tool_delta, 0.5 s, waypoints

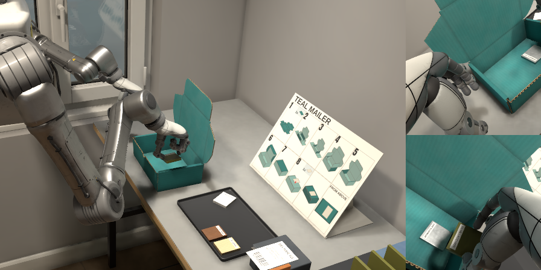R -28 917 1465, 2 100 0, 91 -2 41, 27, tips 14 18 124, 18 75 123, 7 49 68, -11 47 61. L -176 912 1689, 3 98 -17, -99 0 -17, 53, tips 13 -16 134, 25 -85 136, 6 -86 135, -11 -86 131. Base. Camera 1775, 4 50 87, 100 -8 0

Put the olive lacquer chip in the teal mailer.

R598515527500501500484t501511498i501490496m500499501r500500500 L499501500500500500499t500499500i500500500m500501500r500500500 B500500500
